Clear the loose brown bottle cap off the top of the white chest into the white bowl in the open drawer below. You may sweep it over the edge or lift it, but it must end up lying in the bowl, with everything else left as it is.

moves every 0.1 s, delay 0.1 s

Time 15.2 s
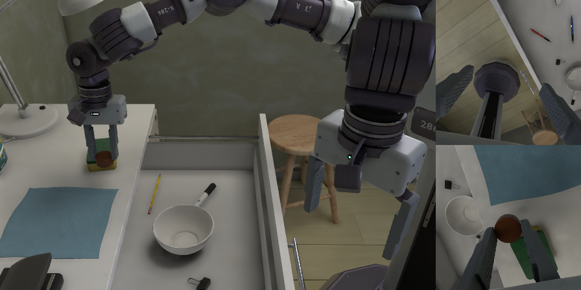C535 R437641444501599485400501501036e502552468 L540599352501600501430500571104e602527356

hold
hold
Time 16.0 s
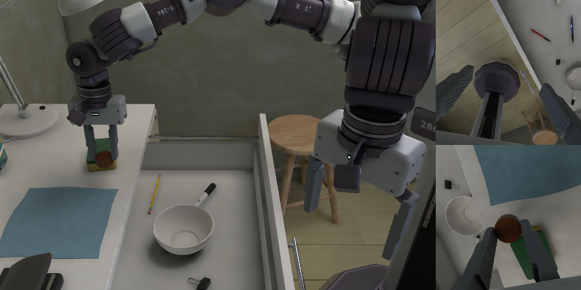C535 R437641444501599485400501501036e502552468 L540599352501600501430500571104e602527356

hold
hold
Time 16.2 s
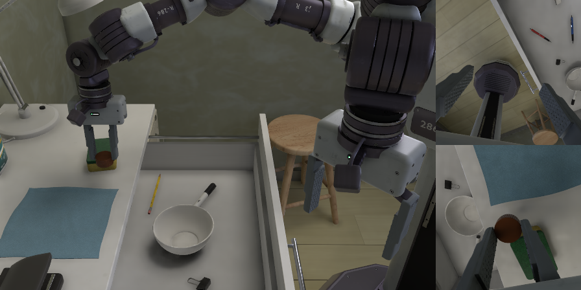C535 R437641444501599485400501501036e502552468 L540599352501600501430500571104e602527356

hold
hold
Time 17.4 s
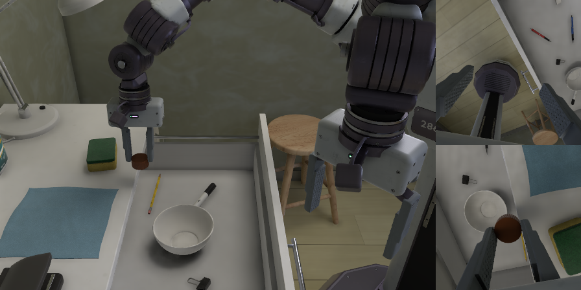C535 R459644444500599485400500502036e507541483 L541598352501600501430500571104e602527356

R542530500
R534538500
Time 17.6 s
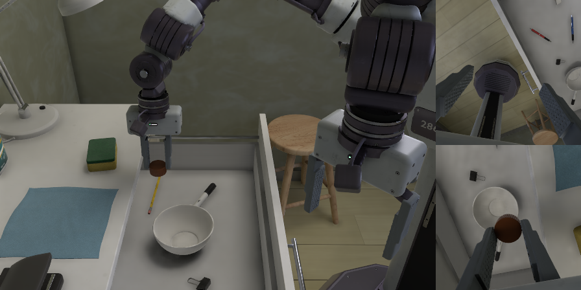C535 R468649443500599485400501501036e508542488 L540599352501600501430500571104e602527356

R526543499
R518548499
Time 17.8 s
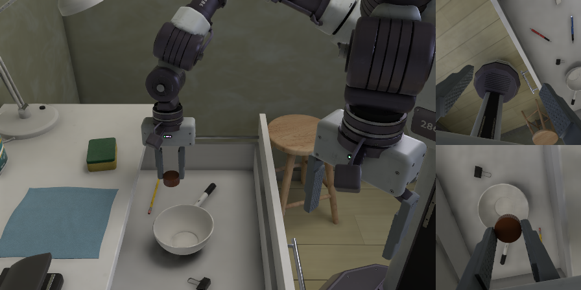C535 R475657443501599485400501502036e507545491 L540599352501600501430500571104e602527357

R511548500
R506546500
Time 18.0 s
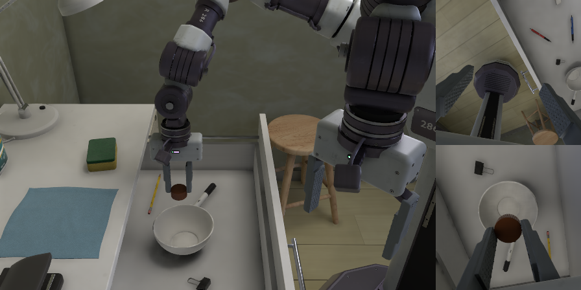C535 R478667443501599485400501501036e505550490 L540599352501600501430500571104e602527356

R503540500
R502533500
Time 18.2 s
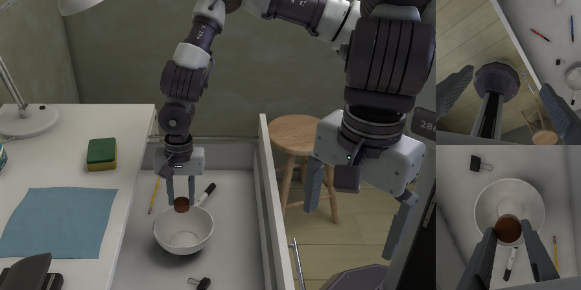C535 R478676443501599485400501502036e503555488 L540599352501600501430500571104e602527356

R501524499
R501513499
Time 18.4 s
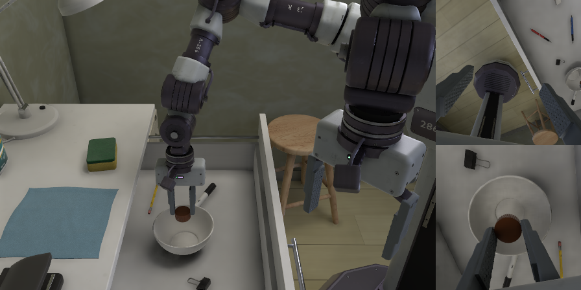C535 R478683443501599485400501502036e501560486 L540599352501600501430500571104e602527356

R501504500
hold
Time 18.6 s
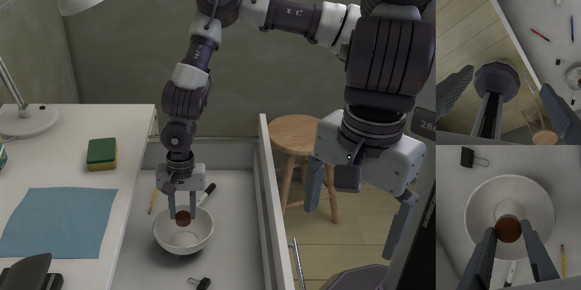C535 R478686443501599485400501501036e500563485 L540599352501600501430500571104e602527356

hold
hold
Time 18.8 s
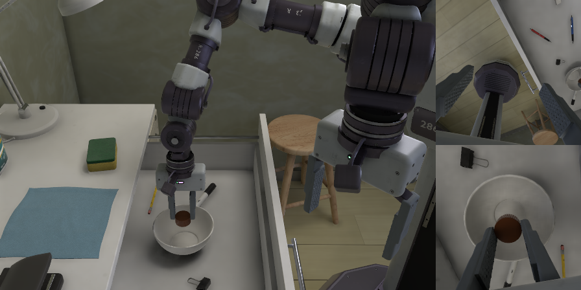C535 R478685443501599485400501501036e500563485 L540599352501600501430500571104e602527356

hold
R500499500
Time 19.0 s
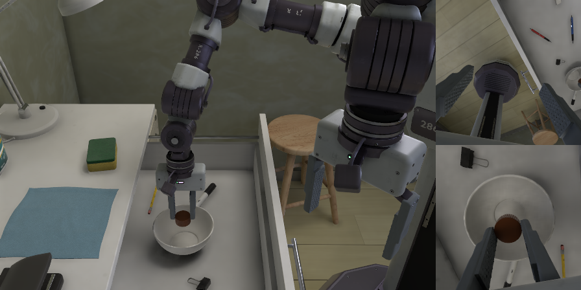C535 R478685443501599485400501501036e500563485 L540599352501600501430500571104e602527356

hold
hold
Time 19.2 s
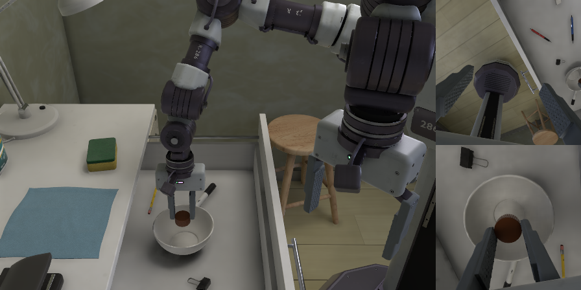C535 R478686443501599485400501502036e500563485 L540599352501600501430500571104e602527356

hold
hold
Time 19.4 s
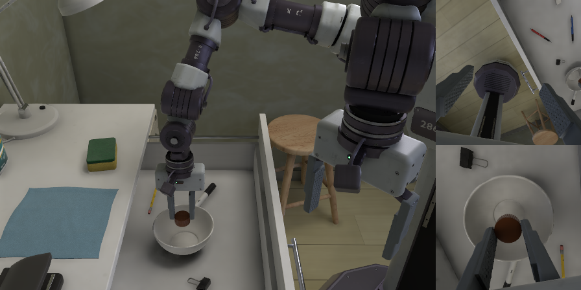C535 R478686443501599485400501501036e500563485 L540599352501600501430500571104e602527356

hold
R501501500 L502502500
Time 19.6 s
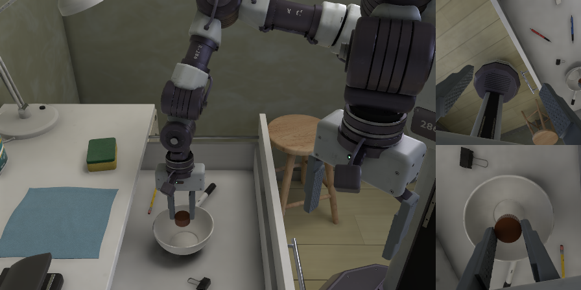C535 R478686443501599485400501501036e500563485 L540599352501600501430500571104e602527356

R501507500e499507494 L502508500e497510502
R501515500e499516494 L502517500e498519501
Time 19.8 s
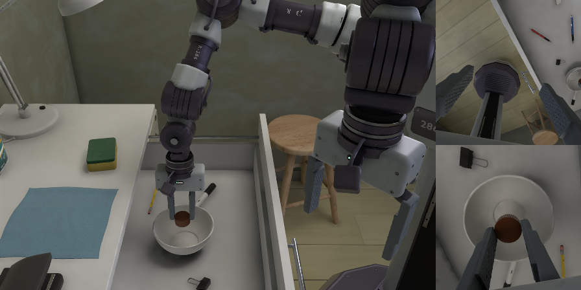C535 R478686443501599485400501501036e500563484 L540599352501600501430500571104e602527356

R502523500e499524496 L502525500e498526500
R501526500e499527497 L502527500e498527498
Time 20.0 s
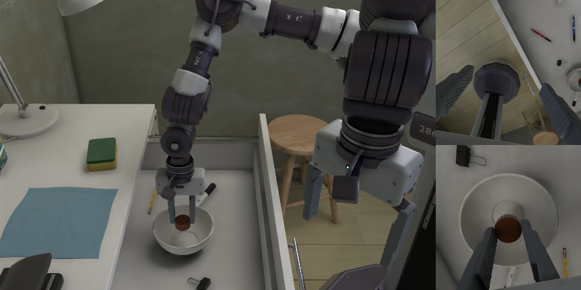C535 R478690443501599485400501502036e500565483 L540603352501600501430500571104e602530356

R501524500e499526497 L502524501e498525500
R501521500e499524498 L502521501e498524502
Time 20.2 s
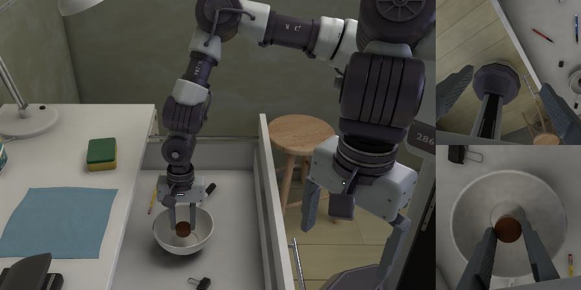C535 R478696443501599485400501502036e500571483 L540609352501600501430500571104e602535355

R501519500e500522498 L502519500e497523503
R501515500e500519499 L502516500e497521505
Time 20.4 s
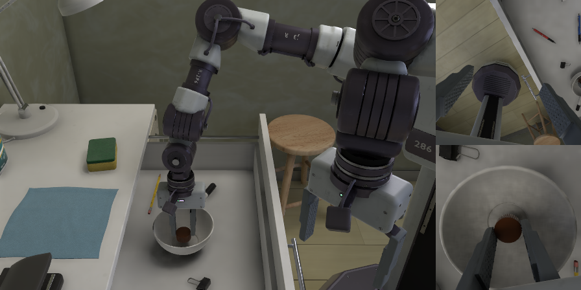C535 R478700443501599485400501501036e500575483 L540613352501600501430500571104e602539355

R501508500e501512500 L502509500e497514506
Le497507505
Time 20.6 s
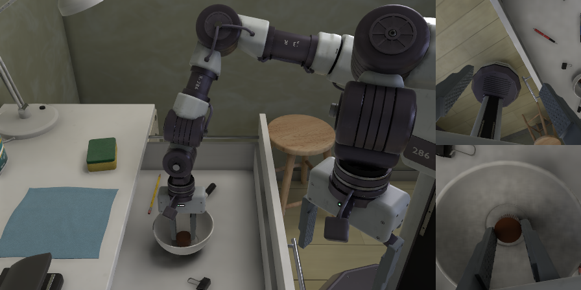C535 R478703443501599485400501501036e500579483 L540617352501600501430500571104e602543356

hold
hold
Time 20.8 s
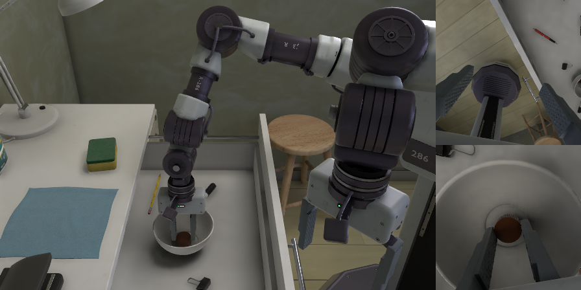C535 R478703443501599485400501501036e500580484 L540616352501600501430500571104e602545356

R501499500
hold
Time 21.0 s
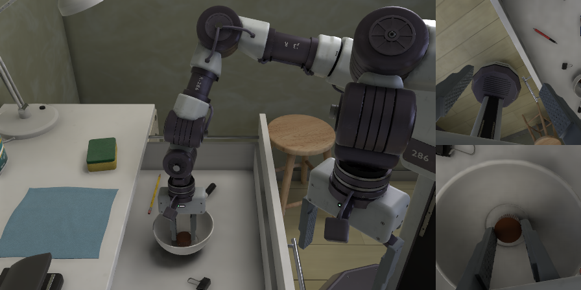C535 R478703443501599485400501501036e500580484 L540617352501600501430500571104e602545356

hold
hold
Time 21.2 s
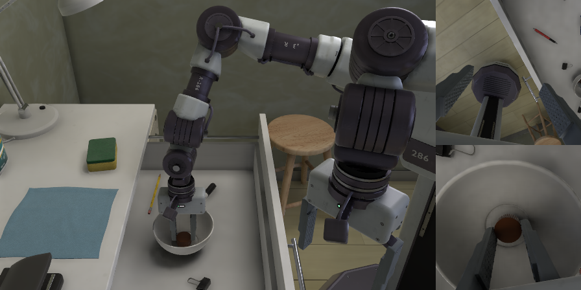C535 R478703443501599485400501501036e500580484 L540617352501600501430500571104e602545356

hold
hold
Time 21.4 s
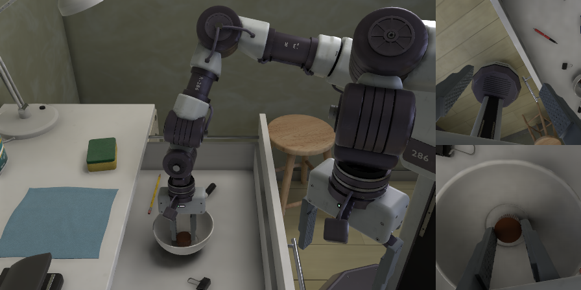C535 R478703443501599485400501501036e500580484 L540617352501600501430500571104e602545356

R501499500500500500515
R501499500500500500513
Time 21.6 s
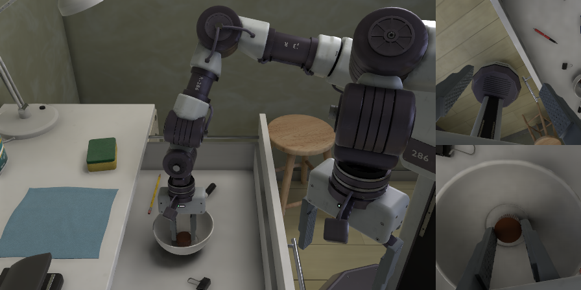C535 R478703443501599485400501501036e500580484 L540617352501600501430500571104e602545356

hold
hold
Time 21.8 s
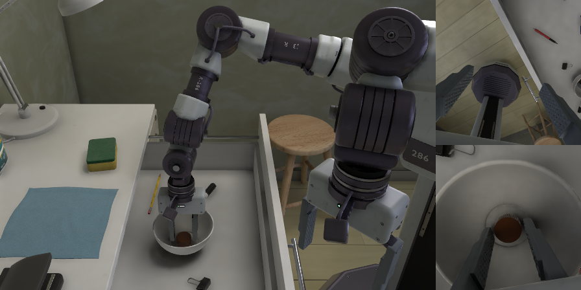C535 R478703443501599485400501501049e500580484 L540617352501600501430500571104e602545356

R501497500
R501488501
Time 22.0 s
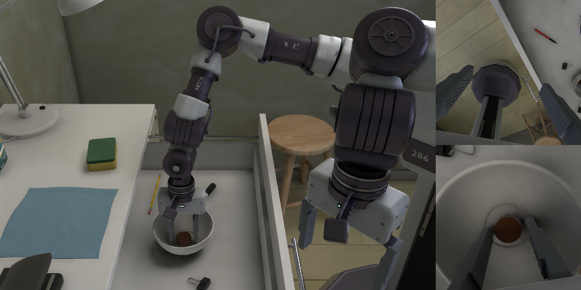C535 R478703443501599485400501501049e500580484 L540617352501600501430500571104e602545356

R502477501500500501512
R502462501
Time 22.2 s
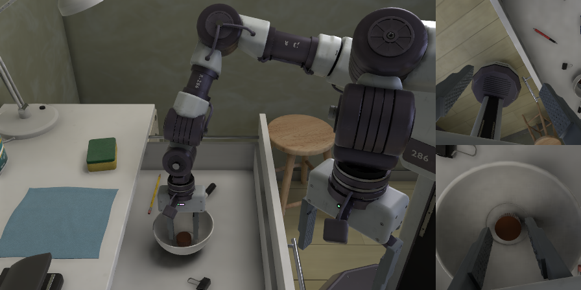C535 R478701443501599485400501501050e500579484 L540617352501600501430500571104e602545356

R502451500500500500524
R501445500
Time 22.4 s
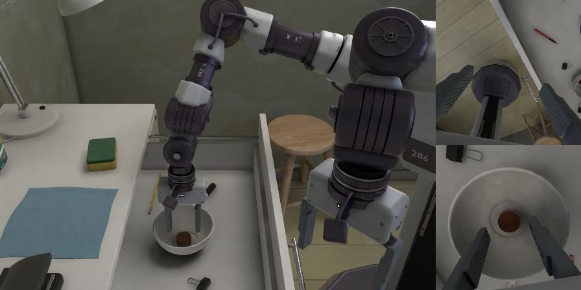C535 R478693443500599485400500501063e502575487 L540617352501600501430500571104e602545356

R501445500501500500523
R501451501
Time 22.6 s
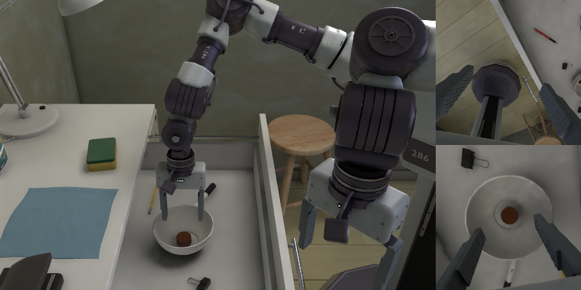C535 R479682443500599484400501502077e505568490 L540617352501600501430500571104e602545356

R501458500
R501474500
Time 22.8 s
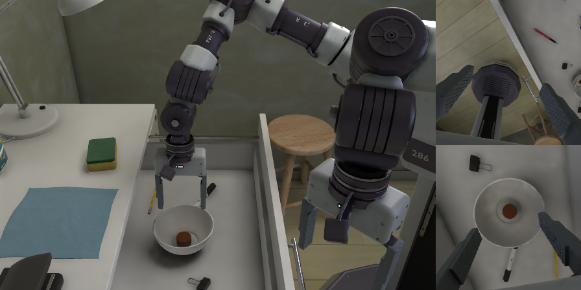C535 R478673443500599485400500502090e508563493 L540617352501600501430500571104e602545356

hold
hold
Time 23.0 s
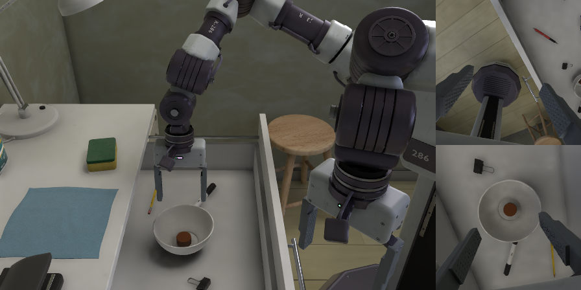C535 R479668443500599485400500501090e510559494 L540617352501600501430500571104e602545356

hold
hold
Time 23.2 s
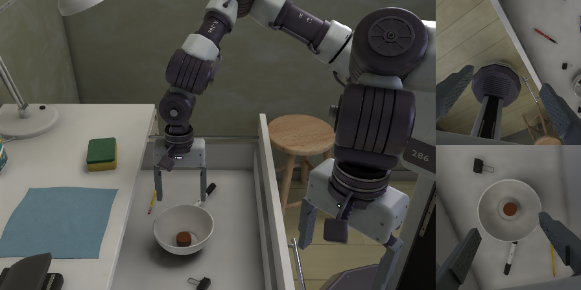C535 R478668443500599485400501502090e510559493 L540617352501600501430500571104e602545356

hold
hold
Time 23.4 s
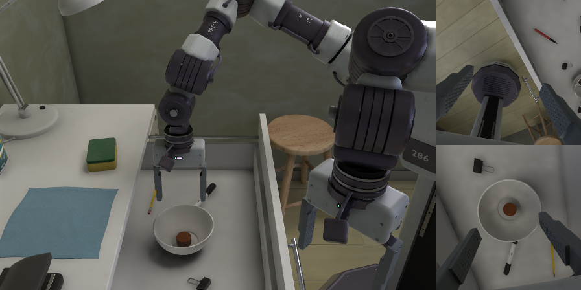C535 R478668443500599485400501502090e510559493 L540617352501600501430500571104e602545356

hold
hold
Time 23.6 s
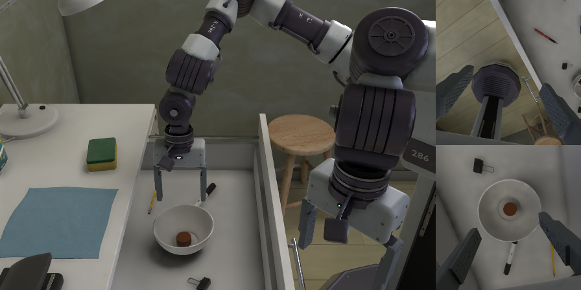C535 R478668443500599485400501501090e510559493 L540617352501600501430500571104e602545356

hold
hold
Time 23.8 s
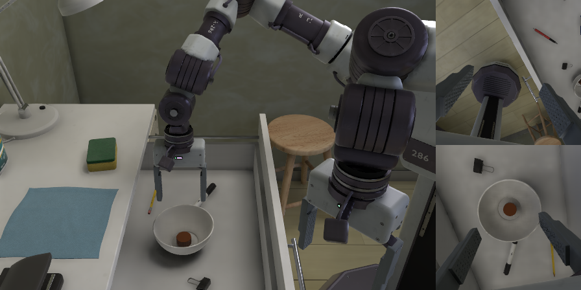C535 R478668443500599485400501501090e510559493 L540617352501600501430500571104e602545356

hold
hold
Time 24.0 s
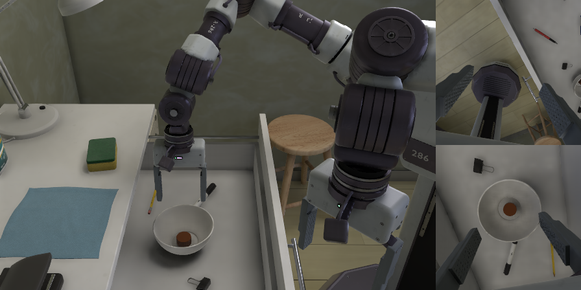C535 R478668443500599485400501501090e510559493 L540617352501600501430500571104e602545356

hold
hold
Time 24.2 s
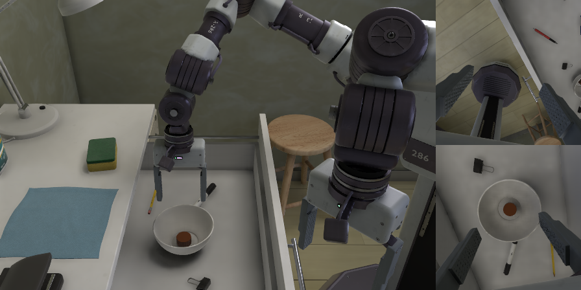C535 R478668443500599485400501501090e510559493 L540617352501600501430500571104e602545356

hold
hold
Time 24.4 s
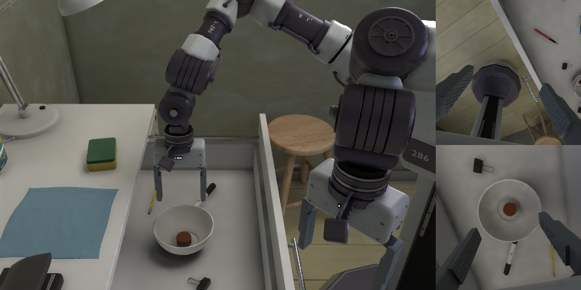C535 R478668443500599485400501501090e510559493 L540617352501600501430500571104e602545356

hold
hold
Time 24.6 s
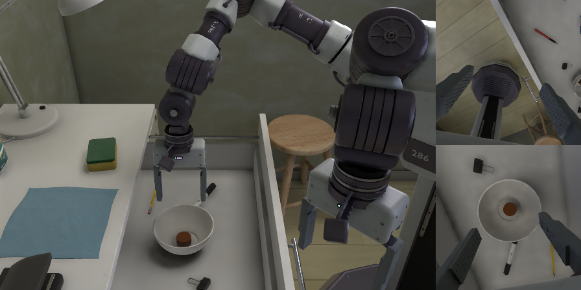C535 R478668443500599485400501501090e510559493 L540617352501600501430500571104e602545356

hold
hold
